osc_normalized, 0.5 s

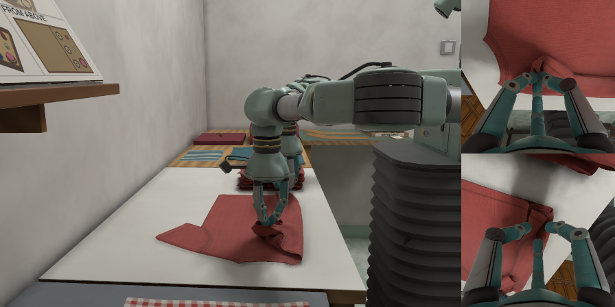R 468 -102 51, 0 0 -100, -97 26 0, 28, tips 0 -22 147, 19 11 147, -19 11 147. L 526 197 60, 0 0 -100, 51 -86 0, 0, tips 0 9 148, 5 -5 149, -5 -5 148. Base. Camera 534 1020 368, 8 -98 -20, -100 -8 -2

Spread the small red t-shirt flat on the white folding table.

[-0.012, 0.008, -0.103, 0.006, -0.011, 0.000, 0.64, 0.000, -0.009, 0.006, 0.009, 0.007, 0.007, -0.015, 0.007, 0.007, 0.000, 0.000, 0.000, 0.000, 0.000, 0.000, 0.50, 0.000, 0.000, 0.000, 0.000, 0.000, 0.000, 0.000, 0.000, 0.000, 0.000, 0.000, 0.000]
